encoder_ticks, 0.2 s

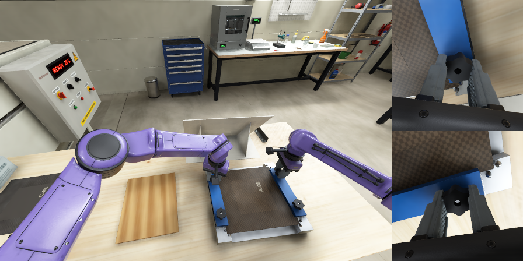R joints 68 75 104 100 -66 -100 149, 484 -407 78, 0 0 -100, 100 -6 0, 31. L joints 103 -7 61 74 91 78 -152, 469 -102 80, 0 0 -100, 38 92 0, 31. Torso joints 807. Base. Camera 134 -5 670, 74 -4 -67, -6 -100 0
2820,2899,3226,3180,1296,911,3742,31,3224,1970,2747,2892,3081,2935,319,31,807,0,0,2048

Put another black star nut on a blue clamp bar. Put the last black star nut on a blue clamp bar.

2830,2902,3210,3183,1293,921,3852,47,3224,1974,2748,2903,3076,2932,215,47,807,0,0,2048
